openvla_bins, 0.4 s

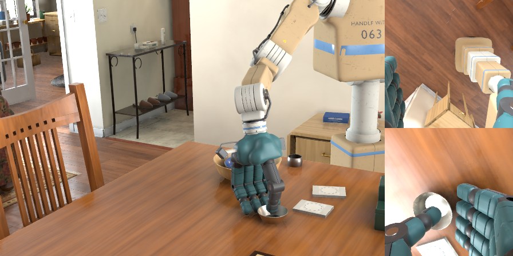R 185 188 1437, 15 99 6, -40 1 92, 24, tips 0 -26 180, 43 23 184, 14 23 184, -14 23 184, -43 23 184. L 1022 -380 1825, 4 95 29, -97 10 -20, 156, tips 0 97 180, 43 -93 183, 14 -93 183, -14 -93 183, -43 -93 183. Camera 641, -4 -96 -29

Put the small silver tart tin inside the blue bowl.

128 128 128 128 128 128 34 128 130 128 128 126 128 128 126 128 128 126 128 128 126 128 128 128 129 128 128 128 255 128 128 128 128 128 128 128 128 128 128 128 128 128 128 128
